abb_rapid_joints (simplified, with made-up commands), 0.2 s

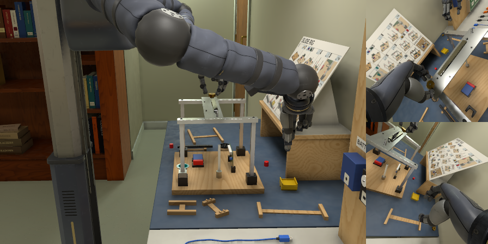R joints 51 57 -72 81 117 -48 -72, 529 -262 1034, 4 13 -99, 31 94 14, 44, tips 15 18 124, 24 76 125, 6 76 125, -10 40 66, -21 39 60. L joints 65 51 -103 138 19 -70 78, 368 107 1085, 0 0 -100, -92 40 0, 31, tips 15 -24 124, 24 -70 126, 6 -70 125, -10 -40 66, -21 -39 60. Torso joints 935. Base. Camera 251 -1112 1362, 1 95 -30, 100 -2 -2
T_ROB_R: MoveAbsJ [50.9,56.7,-71.8,80.8,116.6,-48.1,-72.1], v10, fine, tool0;
T_ROB_R: g_MoveTo 43.6;
T_ROB_R: Set_thumb [15.0,17.5,124.3];
T_ROB_R: Set_index [23.6,76.2,125.3];
T_ROB_R: Set_middle [6.3,76.0,125.3];
T_ROB_R: Set_ring [-9.8,40.2,66.0];
T_ROB_R: Set_little [-21.4,39.0,59.9];
T_ROB_L: MoveAbsJ [65.2,50.9,-102.8,138.1,18.9,-70.0,77.6], v10, fine, tool0;
T_ROB_L: g_MoveTo 31.2;
T_ROB_L: Set_thumb [14.8,-23.7,124.4];
T_ROB_L: Set_index [23.6,-70.1,125.6];
T_ROB_L: Set_middle [6.5,-69.6,124.8];
T_ROB_L: Set_ring [-9.7,-40.2,65.9];
T_ROB_L: Set_little [-21.2,-39.0,59.7];
Set_torso [934.5];
Set_base [0.0,0.0,0.0];

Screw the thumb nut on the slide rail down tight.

T_ROB_R: MoveAbsJ [51.0,56.8,-71.8,80.9,116.6,-48.2,-71.9], v10, fine, tool0;
T_ROB_R: g_MoveTo 43.9;
T_ROB_R: Set_thumb [14.7,17.4,124.3];
T_ROB_R: Set_index [23.6,76.1,125.3];
T_ROB_R: Set_middle [6.4,75.9,125.3];
T_ROB_R: Set_ring [-9.8,40.2,66.1];
T_ROB_R: Set_little [-21.2,39.0,59.9];
T_ROB_L: MoveAbsJ [59.3,41.7,-97.9,138.1,17.0,-94.3,97.9], v200, fine, tool0;
T_ROB_L: Set_thumb [14.9,-23.5,124.4];
T_ROB_L: Set_index [23.6,-70.2,125.6];
T_ROB_L: Set_little [-20.7,-38.8,59.8];
Set_torso [932.6];
